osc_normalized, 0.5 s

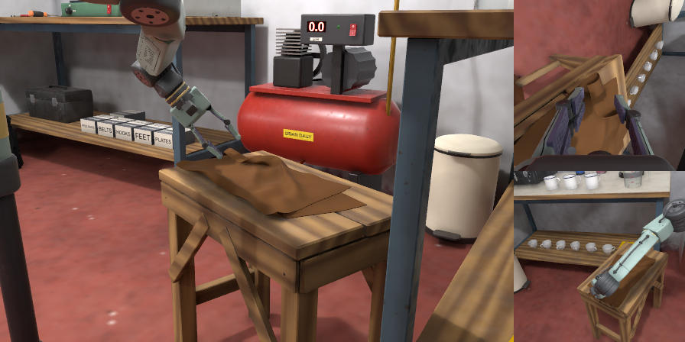R 642 -488 522, -6 -67 -74, 3 -74 67, 50. Camera -510 -348 808, 94 -18 -30, -19 -98 0

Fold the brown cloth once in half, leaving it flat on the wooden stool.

[0.025, -0.040, 0.023, -0.087, -0.010, 0.012, 0.17]
